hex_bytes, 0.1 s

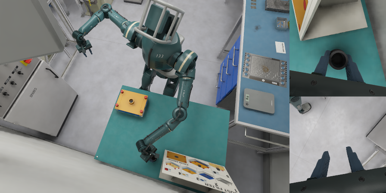R -535 1080 880, 0 100 0, -86 0 -52, 40. L 1 1207 58, 35 89 -29, -66 1 -75, 35. Base. Camera 1251, -5 91 40, 100 5 0

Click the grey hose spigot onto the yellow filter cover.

800800800800800800A3678D7A07327D880284EFFF800800800
